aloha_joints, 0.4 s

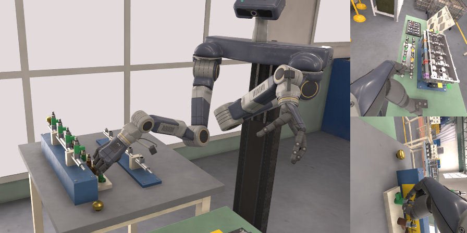R joints -17 34 29 79 -29 -62 -33, 626 -306 57, 10 -55 -83, 99 17 0, 3, tips 15 33 124, 16 60 125, 6 44 71, -10 40 63, -21 39 57. L joints -46 67 56 124 -62 -97 49, 475 268 273, 66 -31 -68, -6 -93 36, 96, tips 15 12 123, 21 -106 124, 4 -106 125, -13 -107 122, -28 -104 102. Torso joints 638. Base. Camera 1414 557 647, -78 -54 -31, -58 81 4
[-0.802, 1.170, 0.972, 2.165, -1.081, -1.692, 0.855, 1.00, 0.015, 0.012, 0.123, 0.021, -0.106, 0.124, 0.004, -0.106, 0.125, -0.013, -0.107, 0.122, -0.028, -0.104, 0.102, -0.302, 0.598, 0.507, 1.385, -0.499, -1.079, -0.583, 0.03, 0.015, 0.033, 0.124, 0.016, 0.060, 0.125, 0.006, 0.044, 0.071, -0.010, 0.040, 0.063, -0.021, 0.039, 0.057, 0.638, 0.000, 0.000, 0.000]

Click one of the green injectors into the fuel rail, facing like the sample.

[-0.803, 1.170, 0.971, 2.166, -1.082, -1.693, 0.854, 1.00, 0.015, 0.012, 0.123, 0.021, -0.106, 0.124, 0.004, -0.106, 0.125, -0.013, -0.107, 0.122, -0.028, -0.104, 0.102, -0.230, 0.615, 0.490, 1.500, -0.254, -1.191, -0.906, 0.00, 0.016, 0.040, 0.121, 0.016, 0.054, 0.122, 0.006, 0.044, 0.066, -0.010, 0.040, 0.059, -0.021, 0.039, 0.054, 0.638, 0.000, 0.000, 0.000]
